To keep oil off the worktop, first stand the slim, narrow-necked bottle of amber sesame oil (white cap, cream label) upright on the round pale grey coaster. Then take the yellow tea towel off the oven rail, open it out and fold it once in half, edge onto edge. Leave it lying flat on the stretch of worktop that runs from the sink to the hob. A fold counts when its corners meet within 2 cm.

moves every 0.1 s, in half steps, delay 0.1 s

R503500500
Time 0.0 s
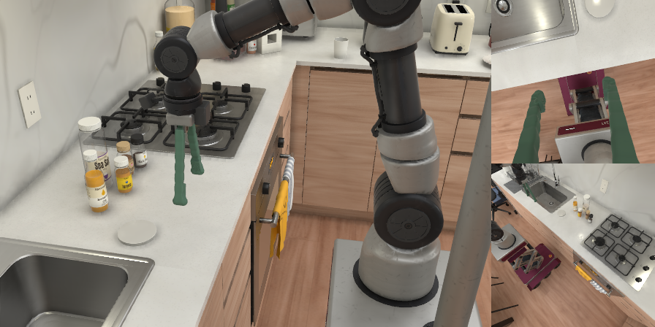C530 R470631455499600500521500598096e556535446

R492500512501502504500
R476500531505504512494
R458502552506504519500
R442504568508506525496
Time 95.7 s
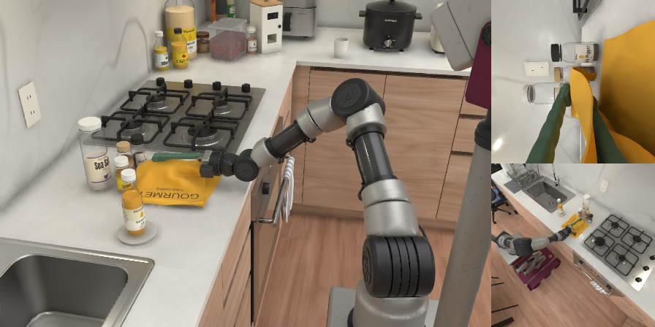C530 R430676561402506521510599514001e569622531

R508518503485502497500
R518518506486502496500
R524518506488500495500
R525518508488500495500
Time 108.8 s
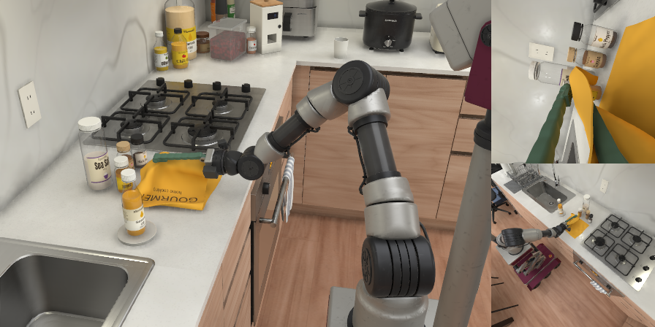C530 R435670552403509522516593534001e569608522

R492526549478502505500
R497526545477502504500
R503526537476504502500
R510526531477504501500
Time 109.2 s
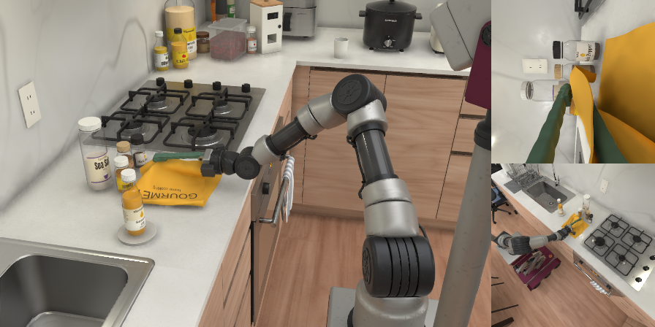C530 R434676562403510522514598517001e571619529

R518526524479502500500e489540520
R524522516480502499500e493532516
R528520511482502497500e499528514
R528516508485502497500
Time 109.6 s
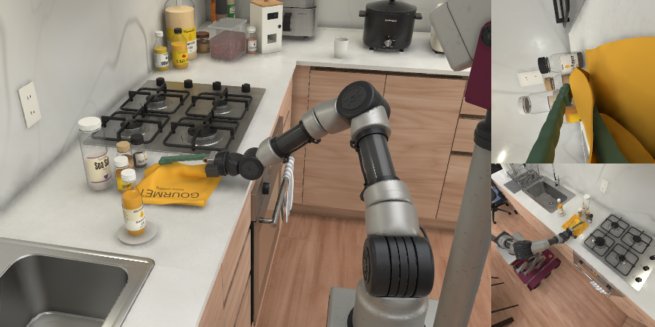C530 R438682566403514522515599502001e576623532

R526514506489502499500
R515506503494500500500
R508502501
hold
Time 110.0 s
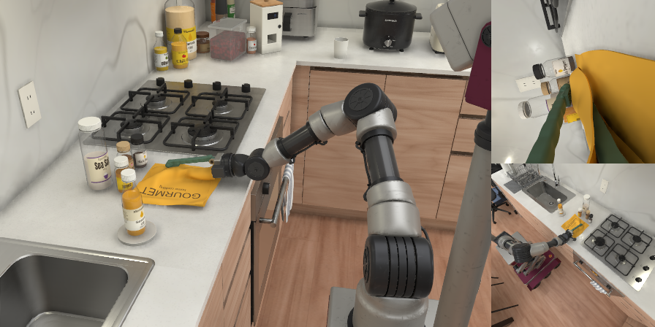C530 R441684566404516521515599497001e579625533

R503498500
hold
hold
hold
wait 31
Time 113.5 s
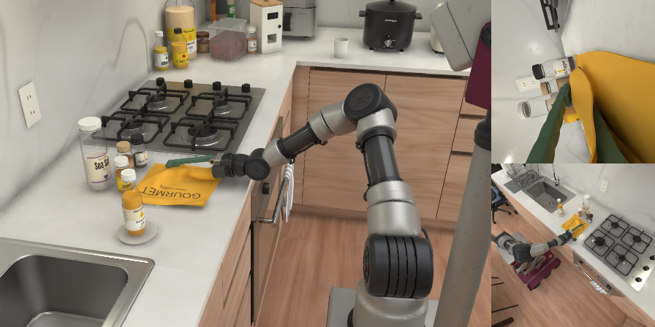C530 R441684566404516521515599497001e579625533

hold
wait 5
R504496499509498495500
R507496499516496491500
R507496499521496490500
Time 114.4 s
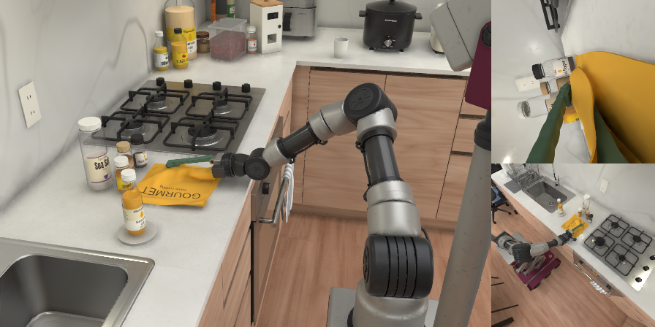C530 R441684566404517521518598501001e579623532

R507498499522496489500
R506496498521494490500
R506496498519494489500
R507498499519494489500
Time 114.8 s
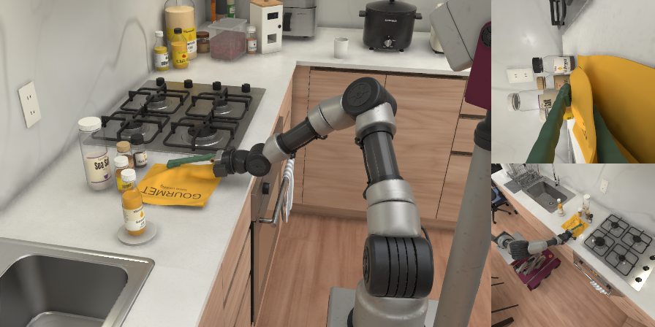C530 R442684566404521520525595517001e577618529

R504496499521496490500
R506496500522496489500
R508496501522496489500
R507496499521494490500
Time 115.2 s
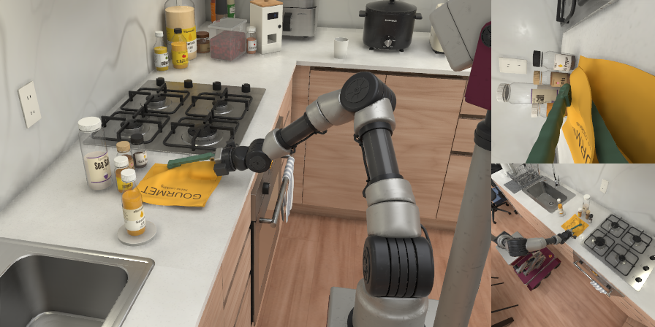C530 R443683566406526521532589533001e575613526

R507498499518494490500
R504498499510498494500
hold
hold
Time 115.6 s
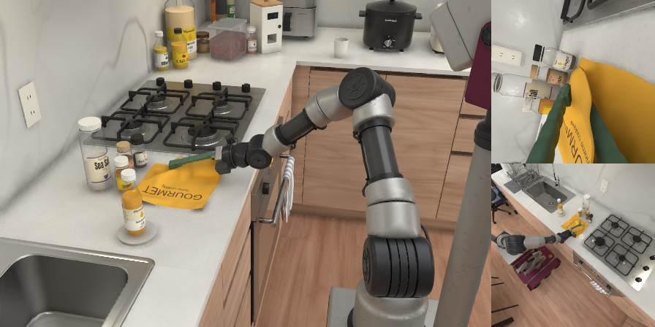C530 R444683566407529521536583543001e573610524

hold
hold
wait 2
R503494500501498502510
R502492499501498502509
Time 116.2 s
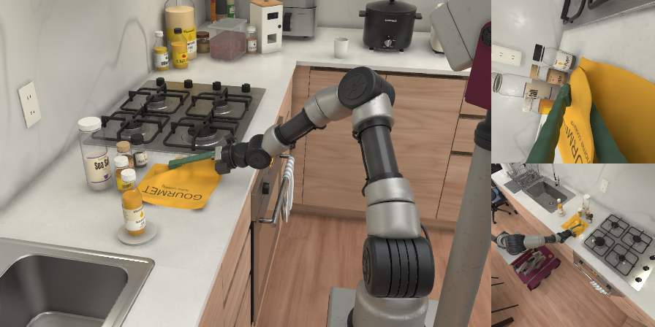C530 R444683566407529521535583543009e574611524

R502492499
R502492496500500500505
R503492497
R502492499500498500500
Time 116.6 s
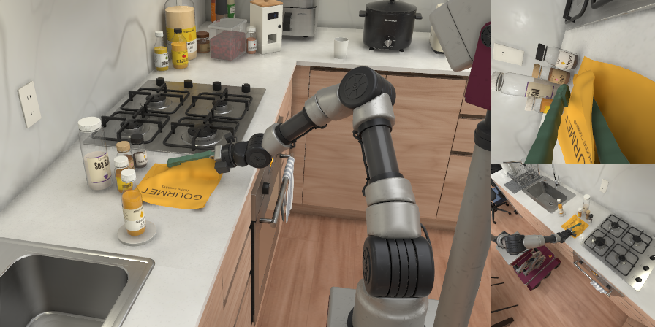C530 R443682565407529520535583544016e574610523

R500494497500492503500
R502496499500484503500
R504496502500480503500
R505498503500480503500
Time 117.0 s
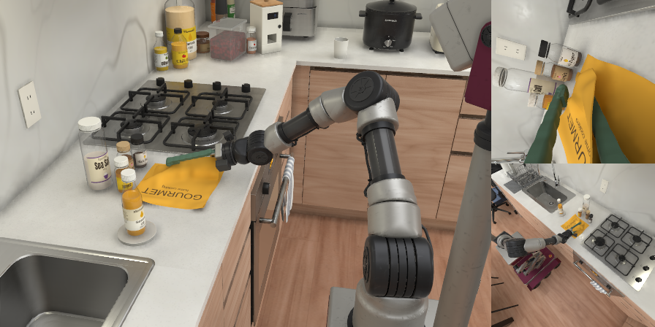C530 R443681565405528511530583547016e579617528

R504500499500480503500
R503500497501480502500
R503500497501480502500
R503498497500480503500
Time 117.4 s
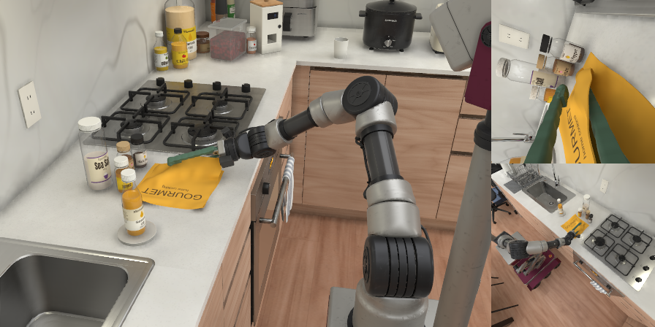C530 R443681565404527497522583551016e576619529

R504500499500480503500
R506500498500482503500
R504500499500488500500
hold
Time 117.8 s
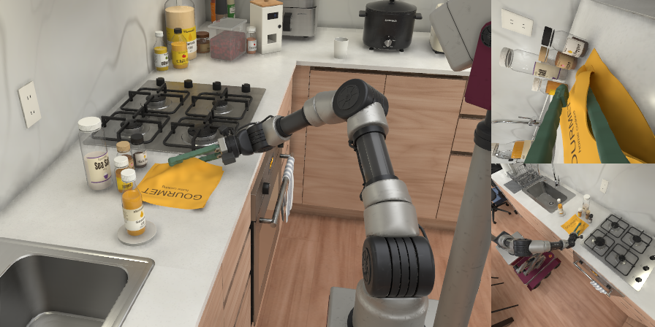C530 R444682565405526485514584553016e571620530

hold
hold
R498498501
R492498507500502500500
R491500508500502497500
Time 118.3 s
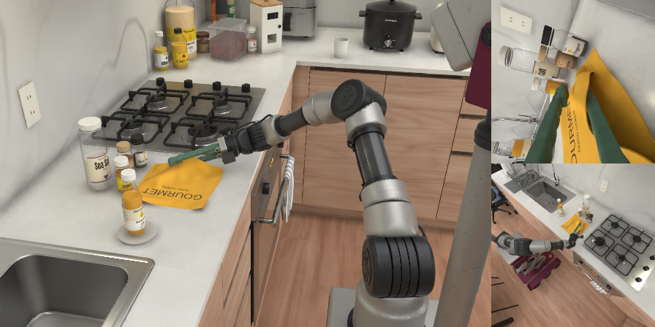C530 R443682566405526485514583553016e570621530

R490500506
R491498508
R491500508499502498500
R491500508500502497500
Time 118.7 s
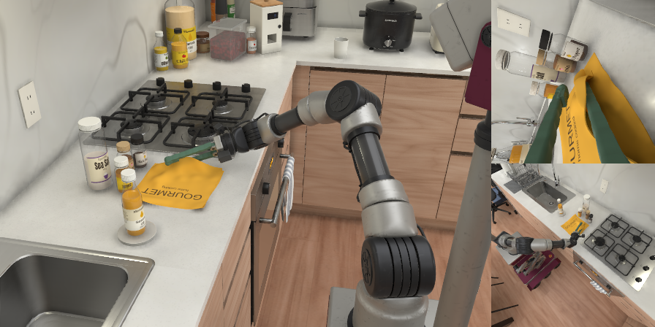C530 R440682568405527485516583553016e567621530

R491498505500502497500
R495500504
hold
hold
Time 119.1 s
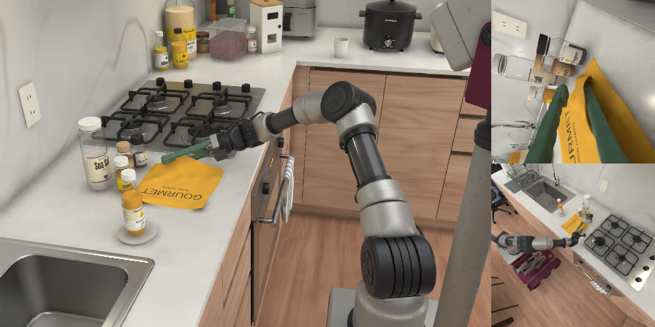C530 R438682569405529486518583553016e564621530

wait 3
R504498499
hold
hold
R503498497
hold
hold
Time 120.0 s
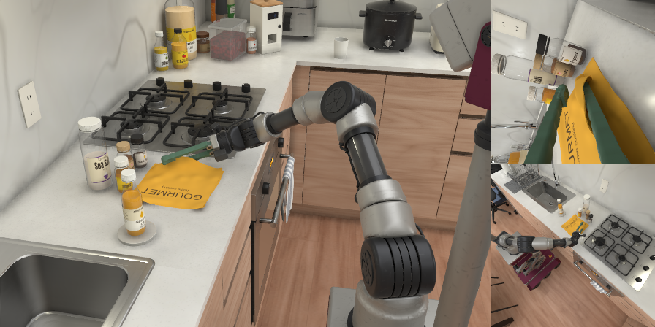C530 R438682569405529486518583553016e565621530

R495498504502502499500
R489500509500504497500e464520504
R485500510500506497500
R488500513502506496500
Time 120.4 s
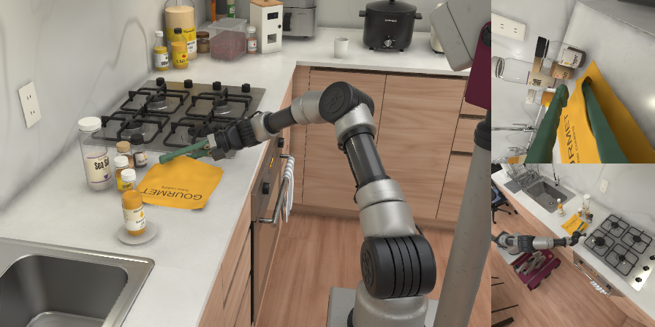C530 R436682571405530489520583552016e563622530

R489498512502506496500
R490498513500508494500
R493500516500508494500
R497500518500508494500
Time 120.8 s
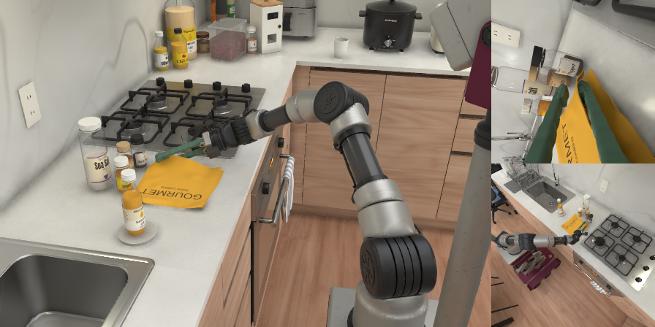C530 R433682574406534494526581552016e559620528

R499500520501508492500
R501498520501508492500
R503498519500508494500
R504500520500508494500
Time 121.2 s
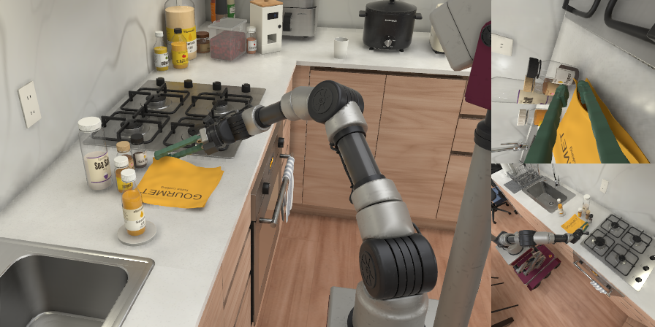C530 R432682579408539499533580550016e556619527

R505498522500506494500
R504498520500506494500
R507498520500506494500
R508498522499506496500
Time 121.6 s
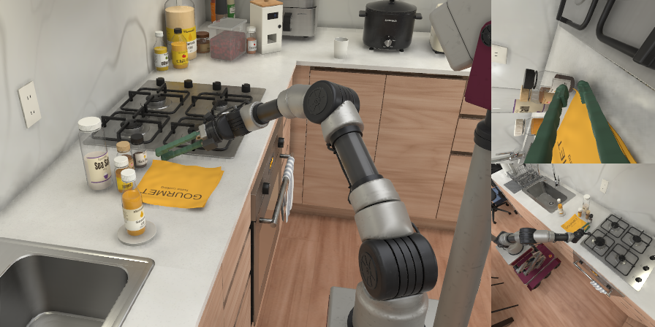C530 R433682584410543503539578549016e553618525

R507498520500506497500
R507500520500506497500e470524505
R506498513500504497500
R505498503
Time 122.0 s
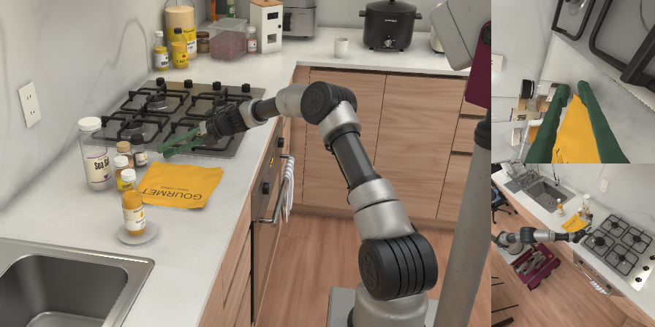C530 R434682588411545506543577547016e552618525

hold
hold
R520478496502504499500
R535458491502506496500
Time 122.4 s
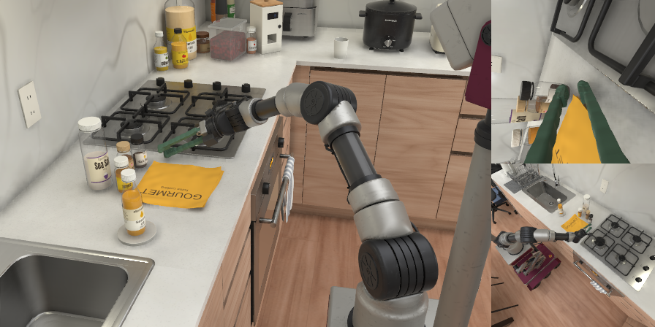C530 R435681588412546507544577547016e553616524

R546442486500506494500
R552444484499506493500
R560446475499506490500e504452459
R565450462498504489500
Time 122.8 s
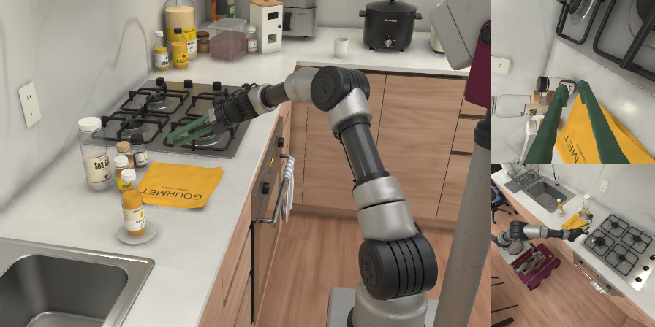C530 R445669584415551512550574545016e559602514

R572458454497504487500
R575466446497502484500
R577470439497502484500
R577470439495502485500e503456439
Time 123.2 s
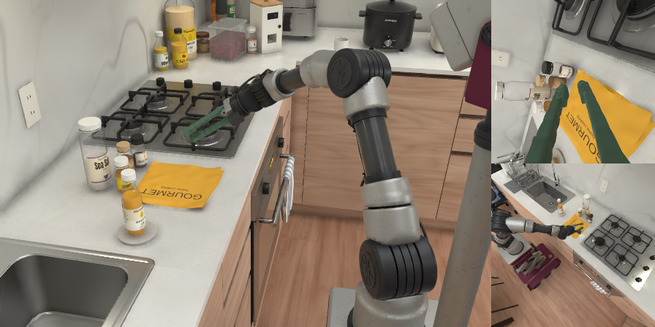C530 R460661573421559514559569542016e564587498

R574472442494502484500e503464442
R574472445496502483500
R560478453497500487500
R544484465497500490500
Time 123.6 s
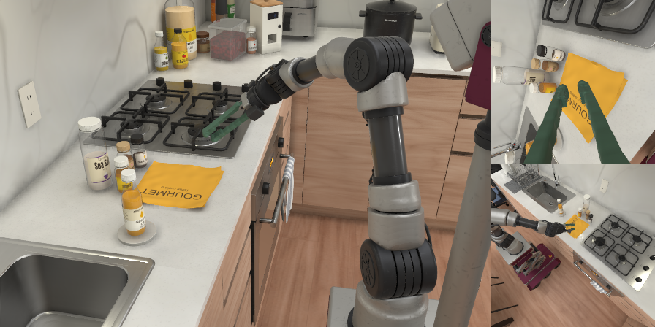C530 R475655561427567514566564539016e568578482

R525494483
hold
R504500499
hold
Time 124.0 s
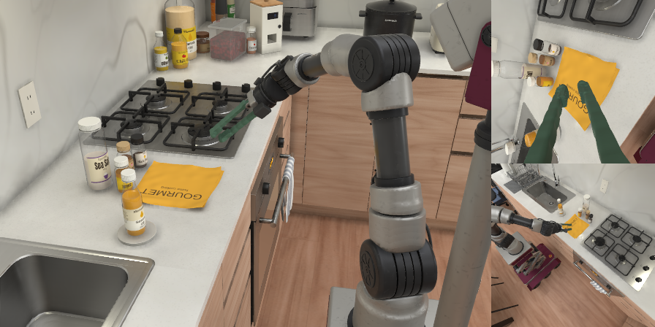C530 R477655559429569514568563538016e569576479

R504500499502496499500
R505504503509482492500
R505508509518466487500
R505512512524454482500
